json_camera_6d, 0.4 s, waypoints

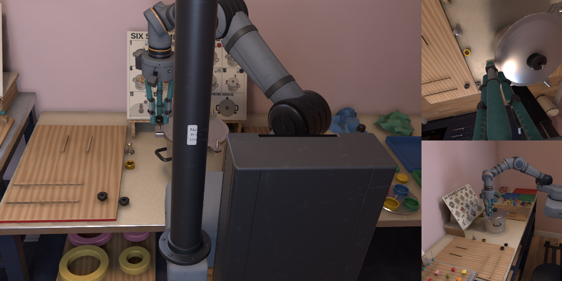R -154 -70 1325, -7 84 54, 81 -27 52, 28. Base. Camera 864, 7 -84 -54
{"arm": {"position": [-0.154, -0.070, 1.325], "rotation": [-0.578, -0.473, 0.665, 0.813, -0.267, 0.517], "gripper": 0.028}, "base": [0.000, 0.000, 0.000]}

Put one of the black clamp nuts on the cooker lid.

{"arm": {"position": [-0.154, -0.067, 1.327], "rotation": [-0.578, -0.474, 0.664, 0.813, -0.265, 0.518], "gripper": 0.023}, "base": [0.000, 0.000, 0.000]}
